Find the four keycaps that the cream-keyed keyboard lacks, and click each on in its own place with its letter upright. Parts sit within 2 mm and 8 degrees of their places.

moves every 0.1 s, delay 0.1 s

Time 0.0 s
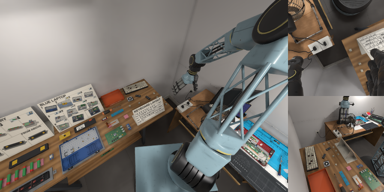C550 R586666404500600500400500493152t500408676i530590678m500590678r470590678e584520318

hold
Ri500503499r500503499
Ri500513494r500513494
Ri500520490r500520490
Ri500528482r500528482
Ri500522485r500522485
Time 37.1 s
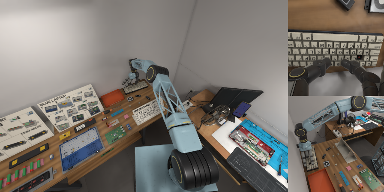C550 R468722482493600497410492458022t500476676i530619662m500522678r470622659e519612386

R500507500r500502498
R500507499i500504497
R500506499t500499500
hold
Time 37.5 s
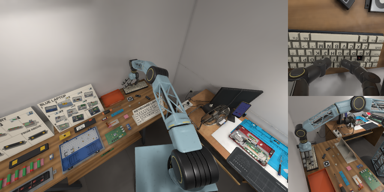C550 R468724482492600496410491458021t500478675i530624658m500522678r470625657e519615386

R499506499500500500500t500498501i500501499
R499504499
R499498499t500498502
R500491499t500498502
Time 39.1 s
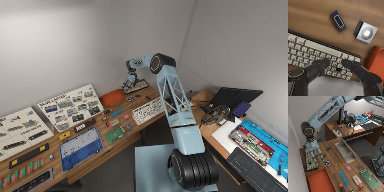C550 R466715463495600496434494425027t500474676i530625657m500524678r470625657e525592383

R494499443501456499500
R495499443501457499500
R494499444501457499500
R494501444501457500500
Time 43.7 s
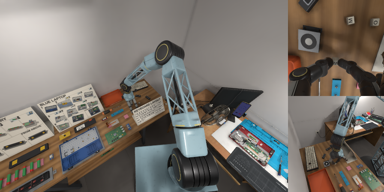C550 R461724416500600501551501414009t500482676i530610668m500514678r470610668e530571376

R491482557499547499500i500492505r500492504
R490492562500549499500
R489498563500549500500r500494503
R491501560501547500500r500494503
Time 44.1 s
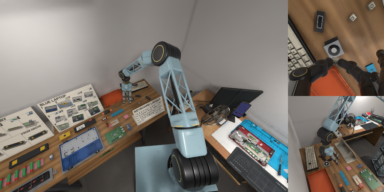C550 R457715437500600499488499401009t500482676i530601674m500514678r470601673e524575376

R492503557501544499500
R491504552501540499500
R492507548501536499500
R495510539502527500500
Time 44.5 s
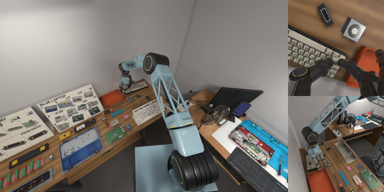C550 R453715463500600499426499432009t500482676i530599675m500514678r470595676e511596381

R497512528502517500500
R498511516501508499500
R499510508501503500500
R499507502
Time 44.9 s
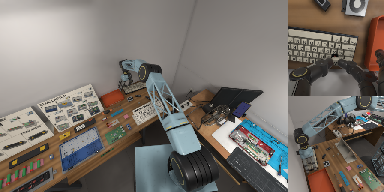C550 R451719473500600499413499450009t500482676i530599675m500514678r470595676e507607382

R500502500501500500500
hold
R500500500
hold
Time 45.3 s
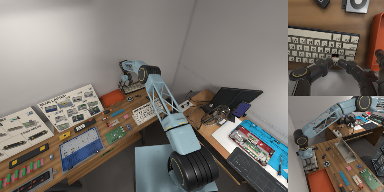C550 R451721474500600500413500451009t500482676i530599675m500514678r470595676e506608382

hold
R501502500
R501504500
R501506499500501500500
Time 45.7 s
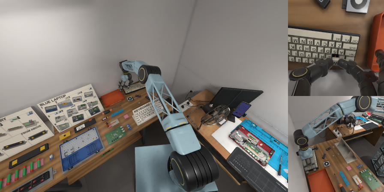C550 R451721474500600500413500451009t500482676i530599675m500514678r470595676e506609382

R501506499
R501505499
R501504500
hold
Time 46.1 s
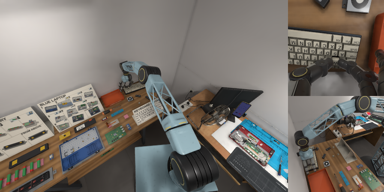C550 R452723473500600500412500452009t500482676i530599675m500514678r470595676e506610382

R500501500
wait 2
Rt500504499m500494498
Rt500500501m500499500
Rt500499500m500501500
R500501500
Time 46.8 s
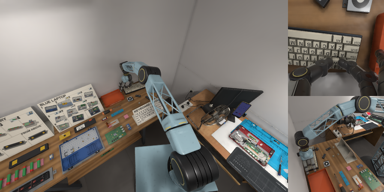C550 R452724474500600500412500452011t500481676i530599675m500515678r470595676e506610382

Rt500499499m500501499
Rt500498500
Rt500494500i500502499m500505500r500502499
Rt500493500i500513492m500506500r500515492
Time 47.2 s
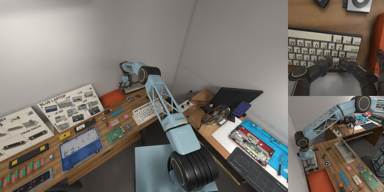C550 R452724474500600500412500452014t500480676i530600675m500517678r470595676e506610382

Rt500492500i500519488r500519489
Ri500518487m500502500r500519489
R500498500t500495500i500512491r500515489
R499493499500500501500t500500501i500508493r500511491
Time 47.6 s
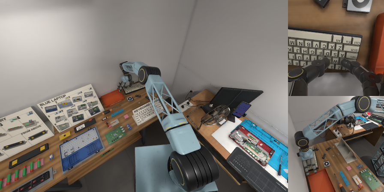C550 R452724474500600500412500452025t500473676i530617663m500522678r470614665e506610382

R495491497499499502500t500503500i500506495r500508493
R491492495498497504500
R489496495497495505500t500503500
R491500495497496505500
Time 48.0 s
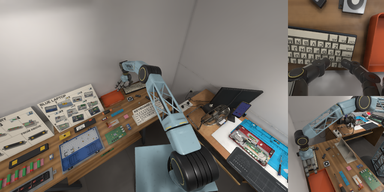C550 R448721472495600497414495448023t500475676i530625657m500522678r470624658e507609382

R494504496498497503500r500501499
R497506498
R499507499
R501507500
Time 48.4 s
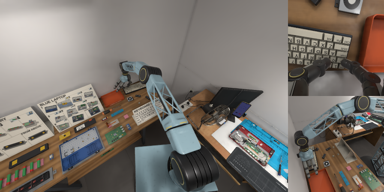C550 R447723471493600496416492446022t500476676i530625657m500522678r470624657e508611383

R501506500
hold
R500506499
Rt500498501
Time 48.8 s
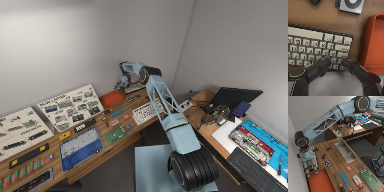C550 R447724471493600496416492446021t500478675i530625657m500522678r470625657e507611383

R500501499t500497501
R499494499
R500490499t500497501
Rt500499501
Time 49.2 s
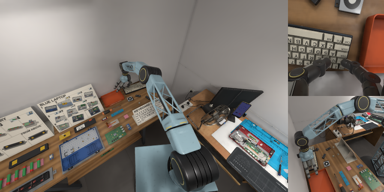C550 R447722471493600496416492446023t500476676i530625657m500522678r470625657e508611382

R501497500
Rt500501500
hold
R501494498t500497499m500504500
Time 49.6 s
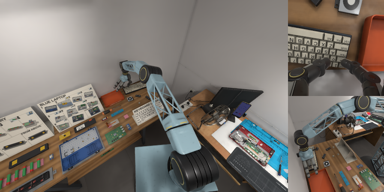C550 R447721471493600496416492446023t500475676i530625657m500522678r470625657e508609383

R503486496t500494499m500507500
R506475491t500490500m500510500
R511466483t500488500m500512500
R516463475t500488500m500512500e526445493
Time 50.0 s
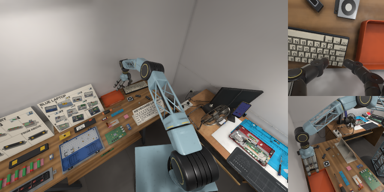C550 R448714468493600496416492446036t500469676i530625657m500529678r470625657e510602382

R521464469t500487500m500512500e529443490
R524467465t500487500m500512500
R525469462t500487500m500512500
R525473463m500509500
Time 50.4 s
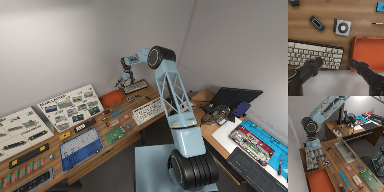C550 R458699453493600497416492446068t500453676i530625657m500545678r470625657e524573375

R521478468t500494500
R516485476
R510491485
R505495492
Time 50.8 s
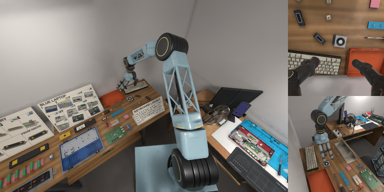C550 R465692442493600496416492446078t500448676i530625657m500550678r470625657e530560369

R502498497
hold
R500500500
hold
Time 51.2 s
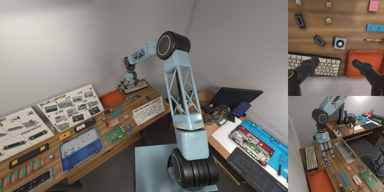C550 R466691441493600496416492446079t500448676i530625657m500550678r470625657e530559369

hold
hold
hold
hold
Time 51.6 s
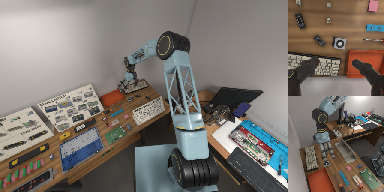C550 R466691441493600496416492446079t500448676i530625657m500550678r470625657e530559369

hold
hold
hold
hold
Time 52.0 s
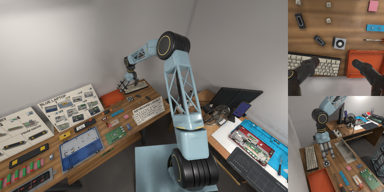C550 R466691441493600496416492446079t500448676i530625657m500550678r470625657e530559369

done
